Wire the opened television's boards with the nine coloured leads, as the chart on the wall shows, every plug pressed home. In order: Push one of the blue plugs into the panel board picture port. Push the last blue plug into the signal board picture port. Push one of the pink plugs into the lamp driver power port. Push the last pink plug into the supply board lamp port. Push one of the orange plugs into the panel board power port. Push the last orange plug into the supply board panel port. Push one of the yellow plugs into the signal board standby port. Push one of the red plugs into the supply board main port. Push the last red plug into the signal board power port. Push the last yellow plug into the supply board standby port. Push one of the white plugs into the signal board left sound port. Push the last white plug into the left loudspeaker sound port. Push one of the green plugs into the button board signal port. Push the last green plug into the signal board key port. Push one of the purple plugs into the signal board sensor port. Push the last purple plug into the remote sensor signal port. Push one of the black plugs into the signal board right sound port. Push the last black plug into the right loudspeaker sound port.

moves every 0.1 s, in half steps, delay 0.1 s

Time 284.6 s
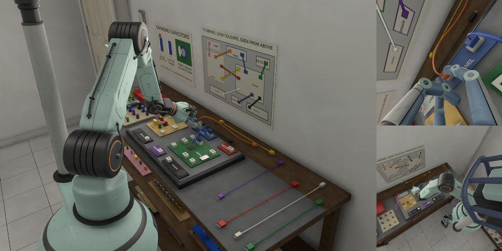C528 R497662568568559543450581469029t500528601i517510647m483510646e449550497

Rt500499498m499501500
Rt500499498m501499500
hold
Rm502499500
R499498498
R492480489499498498500t500501501
R485462476496496498500t500501502
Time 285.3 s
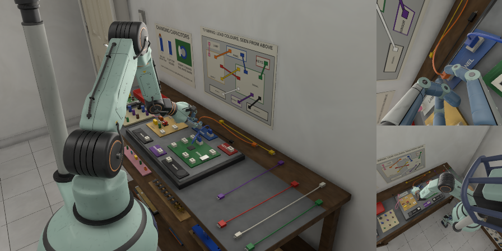C528 R497662567568559543450581469030t500527599i518510646m482511647e449550497

R497452462485494489500t500501502
R518452457469490478500t500501502
R533464461456488473500t500500502
R540478466447490472500
R543486471444490474500
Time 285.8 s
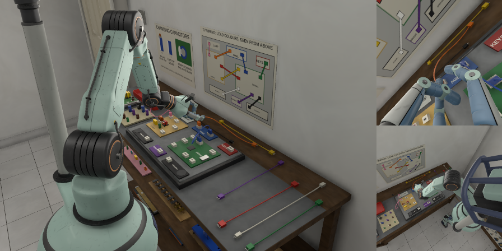C528 R500650557575557534467576444031t500528602i518510646m482511647e447541490

R544490476442490478500
R544492478442492481500
R544496478439492485500
R541498478440492492500
R539498479439492497500
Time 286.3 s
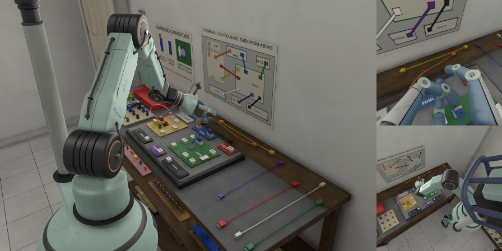C528 R513648549583555509485537409031t500528602i518510646m482511647e450544491

R539500482440492502500
R540500481440492506500
R542502479442492512500
R542502479443492517500
R542502479446490522500
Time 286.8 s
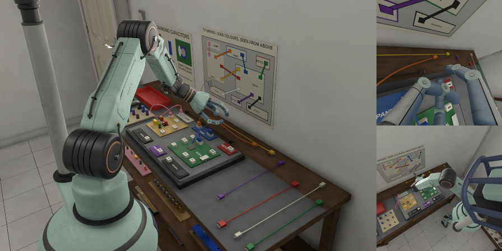C528 R524648543579558483492482402031t500528602i518510646m482511647e456549494

R543502481448490528500
R546504479452488532500
R548506478457488536500
R550510474458486541500
R548516475463484544500
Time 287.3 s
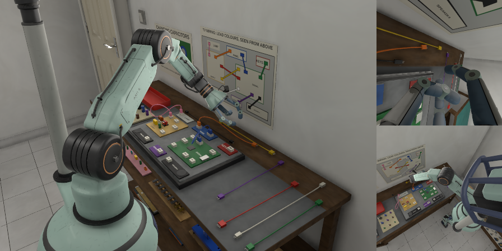C528 R536649536563567462514441420031t500528602i518510646m482511647e466557495

R544528478468482545500
R534538483476482542500
R522544489483486532500
R511542492488490521500
R505526496494494509500
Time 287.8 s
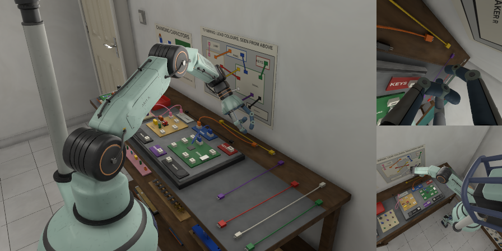C528 R545659531543576452548436440031t500528602i518510646m482511647e477569495

hold
hold
hold
R502516520500494500500
R505534541501484502500
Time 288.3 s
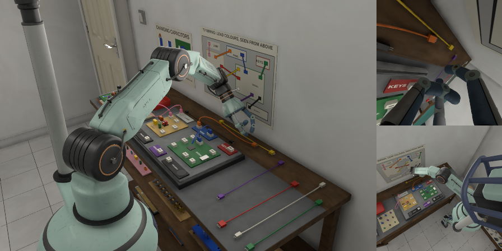C528 R545661531543577452550436442031t500528602i518510646m482511647e478572496

R506550550502472503500
R508556549502466503500
R505556531504472502500
R501556512503482500500
R501542502
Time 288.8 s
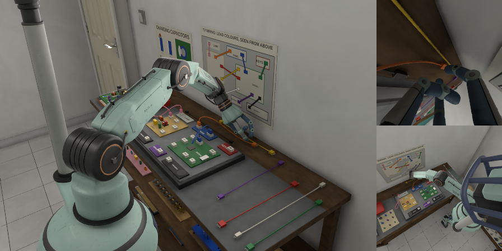C528 R547676542550578464564438455031t500528602i518510646m482511647e478582500

R499530498
R491514491
R484506485
R480502482m499499500
R481500484i498498500m498498500
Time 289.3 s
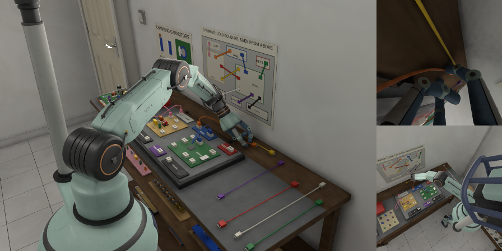C528 R545681540552578465565438456032t500528602i519511647m483512647e477583500

R493490490i497497500m496497500
R508478494i496496499m495496500
R519470496i499499500m499499500
R522468496500498500500i501501500m501501500
R519476496499492498500m503502500
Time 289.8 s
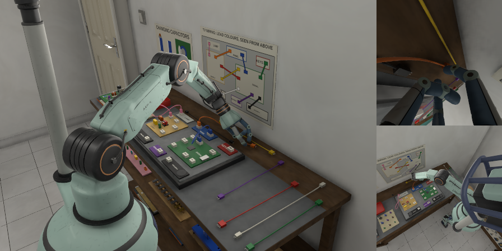C528 R545676538551579465565438456030t500528602i516509646m479508647e477577499

R516486495496486495500m502502500
R509494499496490495500
hold
hold
hold
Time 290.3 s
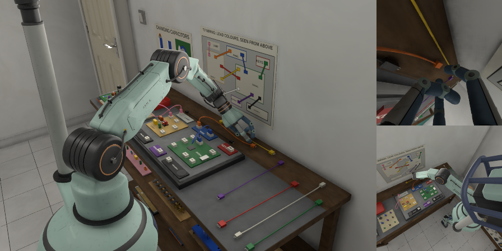C528 R548673538556577468566436462030t500528602i518510647m482510647e478574497

R512508499496512495500
R521518502494522492500
R515528504494524492500
R506530501494522492500
R500528500495514494500
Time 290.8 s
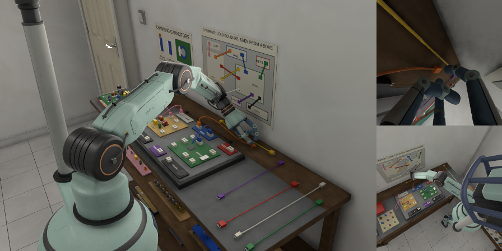C528 R551677538554572457557431455031t500528602i518510647m482511647e479586500

R500524500
R500514500
hold
hold
Ri501499500
R500502500m500499500
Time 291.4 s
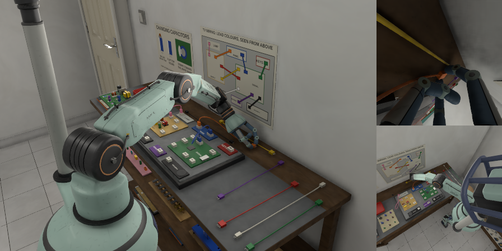C528 R551681537553571453553429454031t500528602i518511647m482511647e479595501

R498502504
R496502505500502500500i501498500m499498501
R498502504i501497500m499497500
Ri501496500m499496500
Ri501495499m500495499
hold
